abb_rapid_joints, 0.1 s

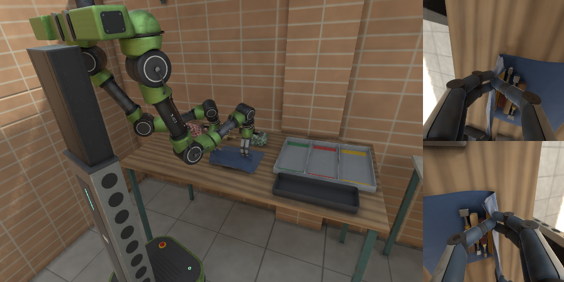R joints 11 10 98 10 -87 155, 523 -302 107, -27 -8 -96, -92 -26 28, 0, tips 0 -5 143, 12 6 145, -12 7 145. L joints -42 21 83 -20 -90 -125, 470 -122 108, -26 -8 -96, 93 26 -27, 0, tips 0 5 141, 12 -7 144, -12 -6 144. Torso joints 730. Base. Camera -375 -928 771, 63 62 -47, 66 -74 -8
T_ROB_R: MoveAbsJ [10.5,10.3,98.0,10.2,-86.6,154.8], vmax, fine, tool0;
T_ROB_R: g_MoveTo 0.0;
T_ROB_R: Set_thumb [0.0,-5.0,142.7];
T_ROB_R: Set_index [11.5,6.4,145.2];
T_ROB_R: Set_middle [-11.5,6.9,145.1];
T_ROB_L: MoveAbsJ [-42.0,21.2,82.9,-20.2,-90.5,-124.8], vmax, fine, tool0;
T_ROB_L: g_MoveTo 0.0;
T_ROB_L: Set_thumb [0.0,4.7,141.3];
T_ROB_L: Set_index [11.5,-7.0,143.9];
T_ROB_L: Set_middle [-11.5,-6.3,143.9];
Set_torso [730.4];
Set_base [0.0,0.0,0.0];

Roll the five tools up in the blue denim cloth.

T_ROB_R: MoveAbsJ [10.5,10.5,98.5,10.2,-87.2,154.9], vmax, fine, tool0;
T_ROB_R: Set_thumb [0.0,3.9,138.5];
T_ROB_R: Set_index [11.5,-1.4,141.9];
T_ROB_R: Set_middle [-11.5,-1.1,141.7];
T_ROB_L: MoveAbsJ [-42.0,21.3,83.4,-20.2,-91.0,-125.0], vmax, fine, tool0;
T_ROB_L: Set_thumb [0.0,-10.4,132.9];
T_ROB_L: Set_index [11.5,5.7,138.0];
T_ROB_L: Set_middle [-11.5,6.5,137.9];
Set_torso [726.8];
